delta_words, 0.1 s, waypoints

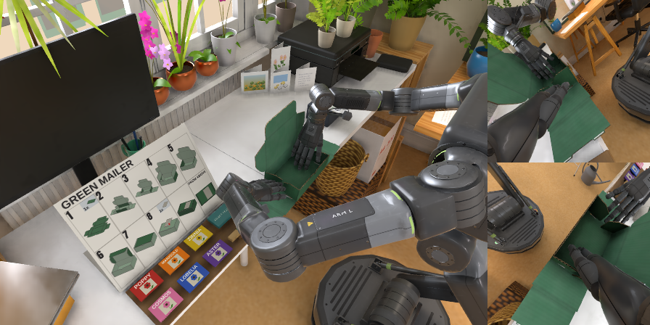R 261 829 940, 29 87 39, -54 49 -69, 29, tips 56 104 74, 27 143 97, 4 153 102, -18 145 97, -40 123 85. L 46 867 681, 5 100 5, -68 7 -73, 30, tips 56 -104 74, 27 -143 97, 5 -154 101, -18 -144 98, -40 -123 85. Base. Camera 1609, -1 69 72, 100 2 0

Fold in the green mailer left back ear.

R right 4 down 7 away 2 tipaway 2 tipright 2 close 15t501500500i500500500m499490510r499500500l500500500 L right 4 away 3 tipaway 0 close 1t500500500i501500500m500500500r500500500l500500500 B500500500
